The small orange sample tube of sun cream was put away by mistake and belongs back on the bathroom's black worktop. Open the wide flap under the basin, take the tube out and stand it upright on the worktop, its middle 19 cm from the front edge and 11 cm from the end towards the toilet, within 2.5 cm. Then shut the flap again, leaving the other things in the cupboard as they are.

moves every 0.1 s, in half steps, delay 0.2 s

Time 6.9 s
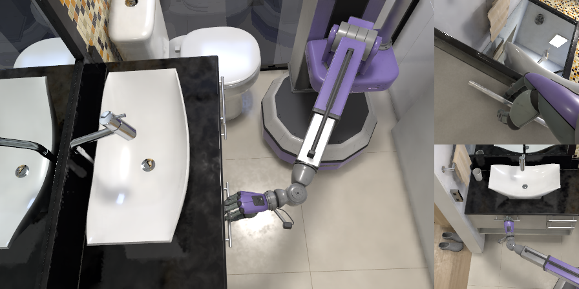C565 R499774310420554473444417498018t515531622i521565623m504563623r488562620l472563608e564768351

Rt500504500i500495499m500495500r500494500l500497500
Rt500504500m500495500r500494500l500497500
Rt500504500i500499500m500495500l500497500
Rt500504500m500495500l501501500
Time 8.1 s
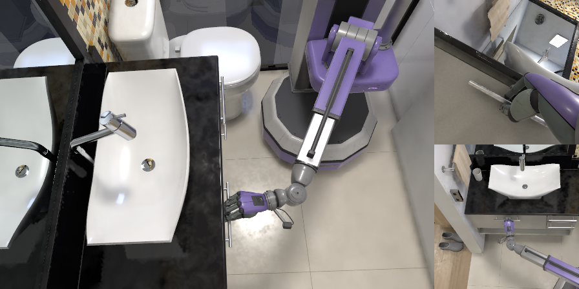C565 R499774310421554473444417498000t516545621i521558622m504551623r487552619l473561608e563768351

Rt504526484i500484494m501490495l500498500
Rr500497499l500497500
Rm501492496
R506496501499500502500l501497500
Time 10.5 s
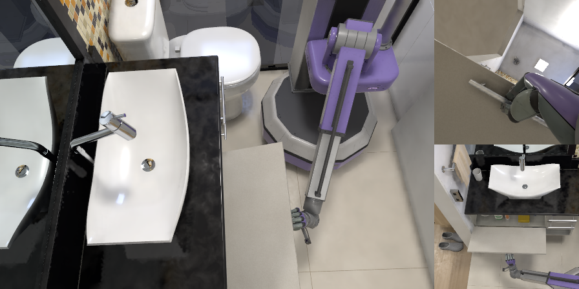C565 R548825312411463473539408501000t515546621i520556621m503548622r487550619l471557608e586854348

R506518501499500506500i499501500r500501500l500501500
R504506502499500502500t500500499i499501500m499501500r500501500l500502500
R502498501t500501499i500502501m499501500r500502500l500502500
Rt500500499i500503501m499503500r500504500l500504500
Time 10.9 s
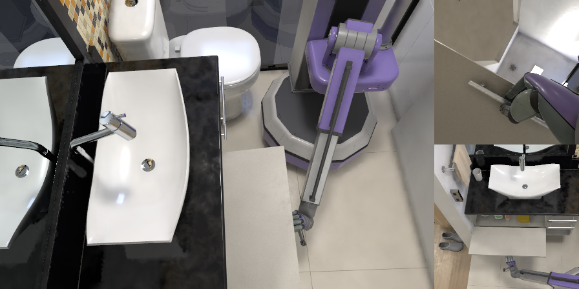C565 R549830312414457472544410502000t514541622i519557621m502550622r488551619l472558608e584860348

Rt501495499i500507501m499508500r500508500l500507500
Rt501489499i501510501m499513501r499511501l501506500
Rt501485500i502511501m501511501r500508501l501508500
Rt500490501i502506500m502508500r500505500l500505500
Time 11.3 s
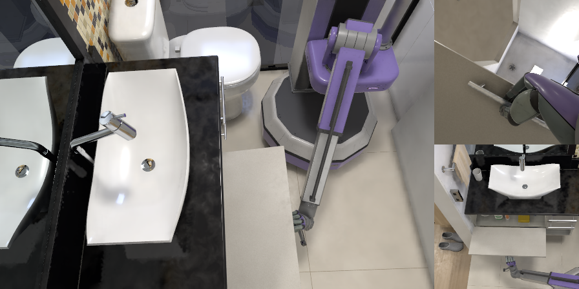C565 R549830312414457472544410502013t515534621i519566623m501560623r487561619l472565608e584860348

Rt500496501m502505500r500505500
R505502502i501499500m502503500
R525510509498500499500t500501500i500498500m501502500r500503500
R541516512496500494500t500501500
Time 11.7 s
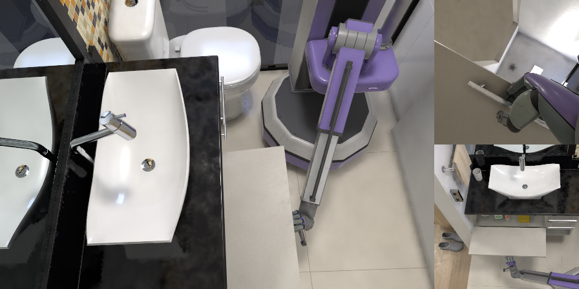C565 R550830312414457472544410502025t515527622i521569623m504566623r487567619l472569608e585860348

R547512512489500484500
R548504510482498477500i500499500
R546494509475498472500
R542484508474498469500t500497500i500503500m500503500r500503500l500503500
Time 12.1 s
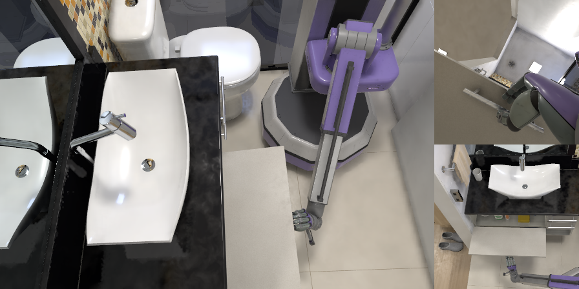C565 R558833315410464475535407508024t515528622i521568623m504567623r487567619l472569608e596861348

R541474507477498468500t500493500i500506500m500507500r500507500l500506500
R536466507477498468500t500490500i500509500m500510500r500510500l500509499
R525460507477500468500t500489500i500511500m500511500r500511500l500510498
R516454507474500469500t500490500i500510500m500509500r500509500l500509498
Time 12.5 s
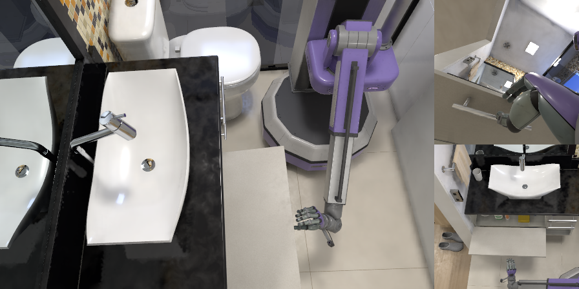C565 R567828317404484478510404527039t515520622i521575623m504575623r487575619l472577607e611851345

R510448507474498469500t500494500r500506500
R504446506476498470500
R495444507476498470500
R490444509476498470500
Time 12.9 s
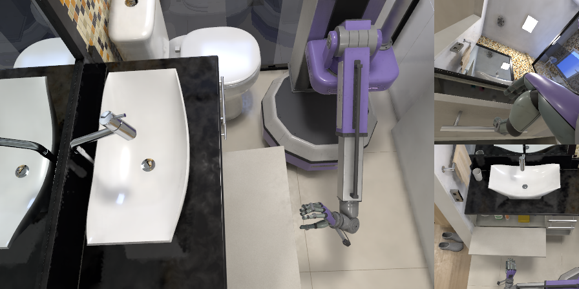C565 R569818318403502478488411543054t515513622i521583623m504582623r487583619l472584606e619834343

R483444508474498469500
R479448508474498471500
R471452507475498472500
R464454508475498472500
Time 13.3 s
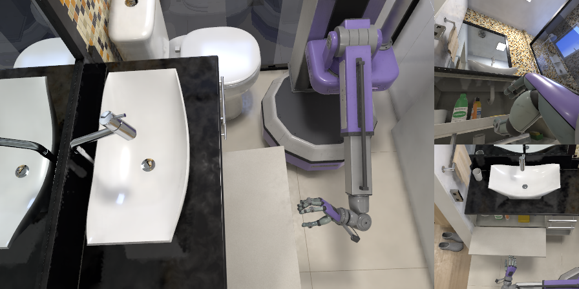C565 R566809319405517474471423556055t515513622i521583623m504582623r487583619l472584606e621814342

R455460508475498472500
R448464510474498471500
R439470510474500469500
R435476508474500471500
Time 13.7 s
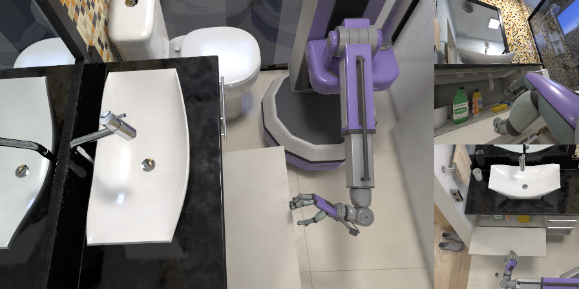C565 R555801320412534467453445569055t515513622i521583623m504582623r487583619l472584606e615797344

R429478508474500471500
R428478510474498471500
R425480511474498471500
R425482511475498473500
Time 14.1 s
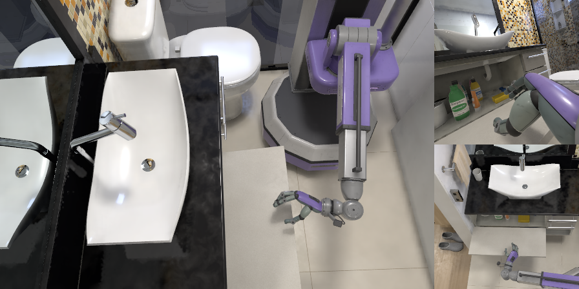C565 R543797321420544461444467576055t515513622i521583623m504582623r487583619l472584606e602783346

R431484509476500474500
R438484507477500477500
R451488507482500481500
R467492505488498488500
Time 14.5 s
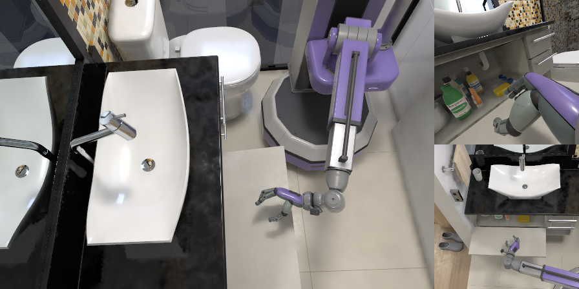C565 R528794322429551452440492580055t515513622i521583623m504582623r487583619l472584606e588771349

R485494504
R495496502498500499500
hold
hold
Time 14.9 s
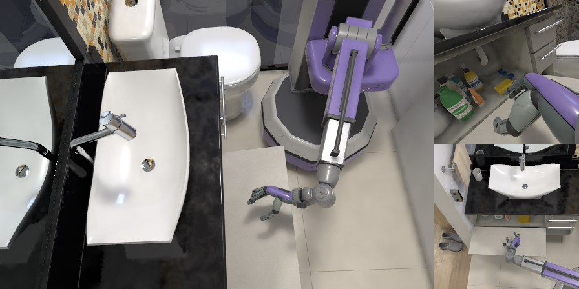C565 R524794322432552449440500580055t515513622i521583623m504582623r487583619l472584606e583768351

hold
hold
R502500501
hold
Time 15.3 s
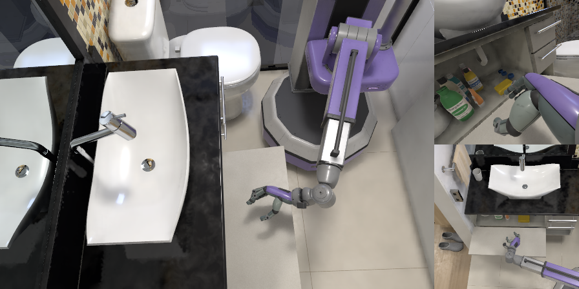C565 R524794322432552449440500580055t515513622i521583623m504582623r487583619l472584606e583768351

R500500500
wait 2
R477504498503500499500
R450510493504500500500
R422518489506500501500
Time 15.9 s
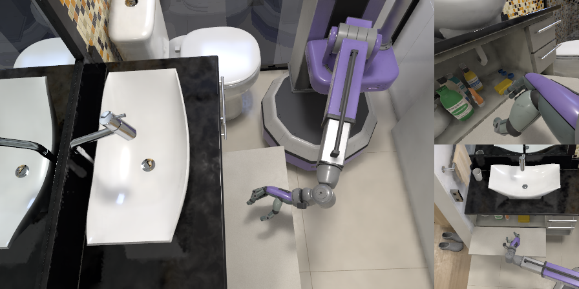C565 R524794322432552449440500580055t515513622i521583623m504582623r487583619l472584606e582769351

R405520487505498502500
R395522486505498502500
R393524485507498503500
R396524487508500501500
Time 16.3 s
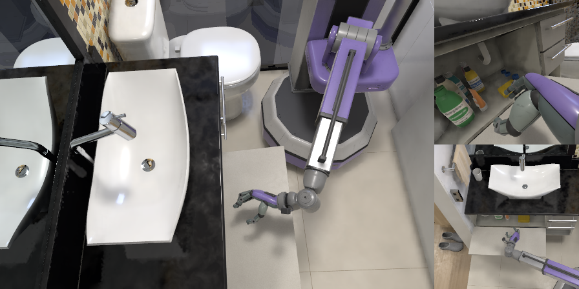C565 R507798319432554451439496579055t515513622i521583623m504582623r487583619l472584606e566773346

R403522488505500502500
R425516491504498502500
R449510493504498502500
R475504498
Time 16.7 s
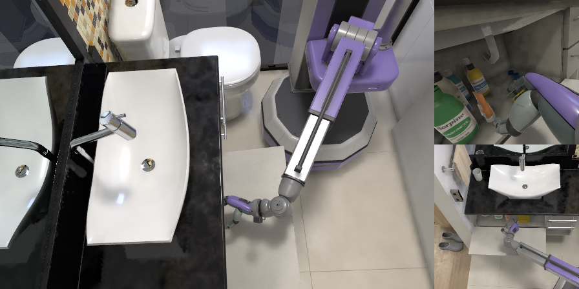C565 R484804315432556453439491578055t515513622i521583623m504582623r487583619l472584606e549778341

hold
hold
hold
hold
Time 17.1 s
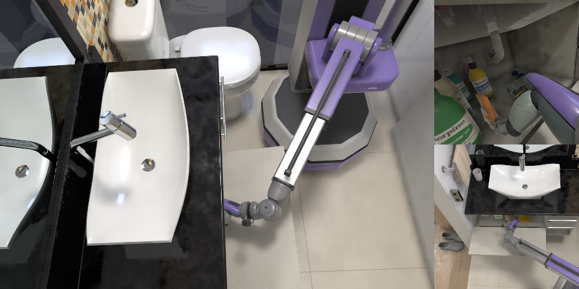C565 R481804315431556453438490578055t515513622i521583623m504582623r487583619l472584606e546779340

hold
R483506488t500503500i500497500m500497500r500497500l500497501
R467514476i500499500m500499500r500495500l500495501
R456518472t500509499i500496500m500498500
R457518474t500501500i500498500m500498500r500498500l500499500
R460516476t500501500i500496500m500495500r500497500l500498500
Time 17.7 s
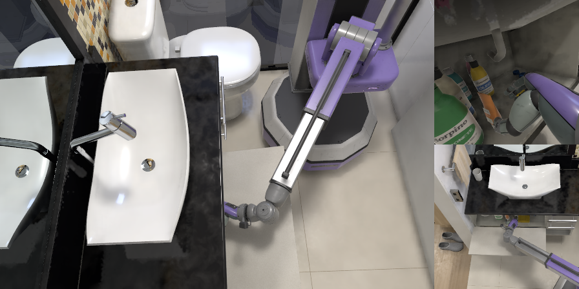C565 R477807312431556453438490578051t515515622i521581623m504581623r487580619l472580607e540781336

R468512479499500502500t500499501i500495500m500495500r500495500l500495501
R482506487t500502500m500495500l500492501
R495500498t500503500i500495500m500495500r500495500l500490501
Rt500504500i500494500m500495500r500495500
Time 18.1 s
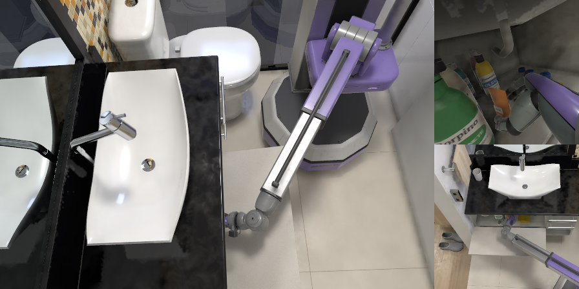C565 R469810306431555453439489578042t515518622i521575623m504575623r487574619l472575608e534784331

Rt500504500i500494500m500495500r500495500l500495500
Rt500504500i500494500m500495500r500495500
Rt500505500i500494500m500495500r500495500l500497500
Rt500505500i500494500m500495500r500495500l500495500
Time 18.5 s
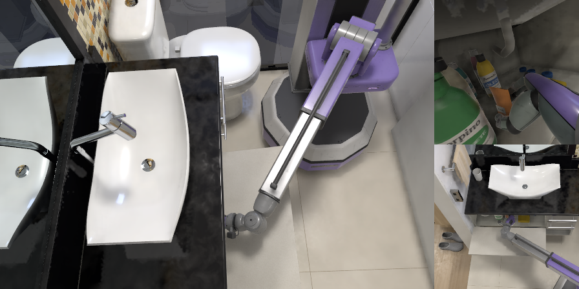C565 R469810307431555453439489578031t515522622i521569623m504569623r487568619l473567608e534784331

Rt500505500i500494499m500495500r500495500l500495500
Rt500505500i500494499m500495500r500495500l500494500
Rt500505500m500495500r500495500l500494500
Rt499500500i500502500m500495500r500495500l500494499
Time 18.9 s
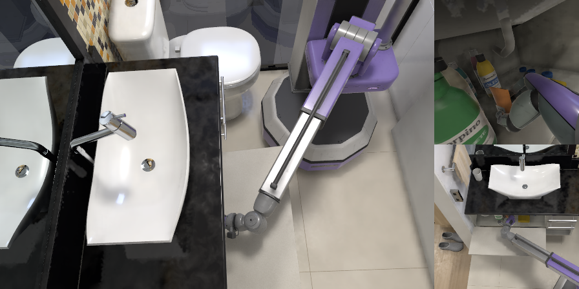C565 R469810307431555453439489578019t515528622i521562622m504563623r487562619l472561608e534784331

Rm500497500r500495500l500494499
Rt500509497i500497499m500499499l500501500
Rt501517495i500492498m500498498r500498500
Rt502522493i500490498m500496498r501497499
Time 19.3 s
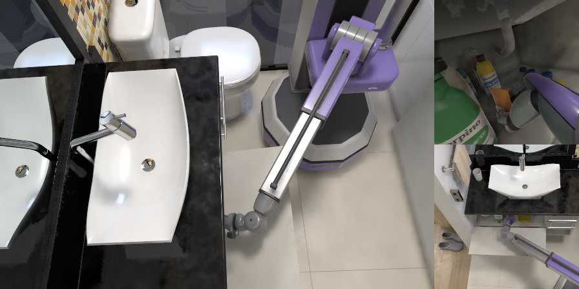C565 R469810307431555453439489578019t515527622i521563623m504560623r487557620l472555607e534784331

Rt501519494r501496498l500501500
Ri500490498m501494498r501495498
hold
Rr500496499
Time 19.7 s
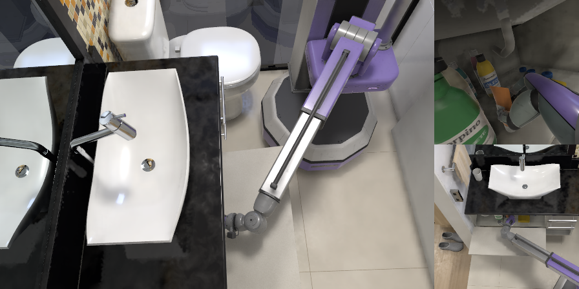C565 R469810307431555453439489578015t516531622i521561622m504561623r487558620l473558607e534784331

hold
hold
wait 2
R502496501
hold
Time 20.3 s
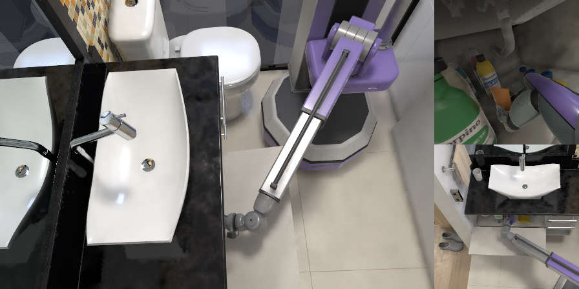C565 R469810307431555453439489578015t516530622i521560622m504560623r487557620l473558607e534784331

hold
hold
R502486501
R504474502
R514468502
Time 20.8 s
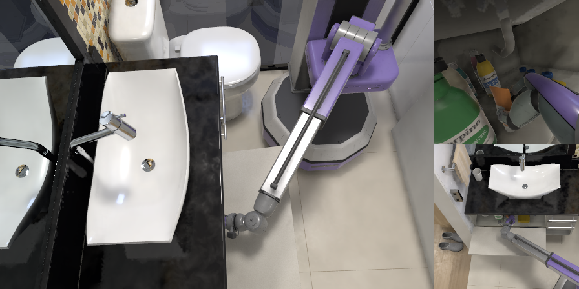C565 R469809306431555453439489578015t516530622i521560622m504560623r487557620l473558607e534784331

R523474502
R519484502
Rr501496498
hold
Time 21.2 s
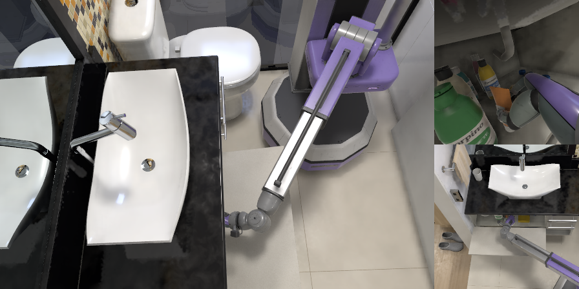C565 R472804307431555453439489578015t516530622i521560622m504560623r487557620l473558607e538779332

hold
R515486515502502501500
R533472534
R550458555504504500500
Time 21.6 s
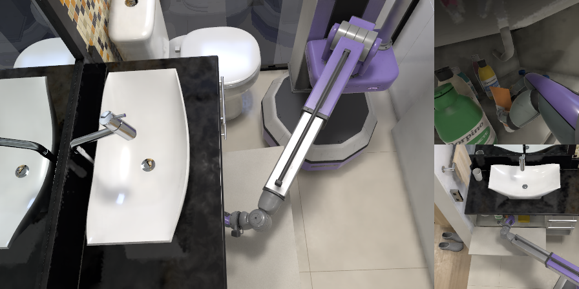C565 R473804308431555454439489578015t516530622i521560622m505560623r487556619l473558607e539779332

R560450566504504500500
R567444571504504500500t500518493r501498499
R568444574502504501500
R567442576502504501500
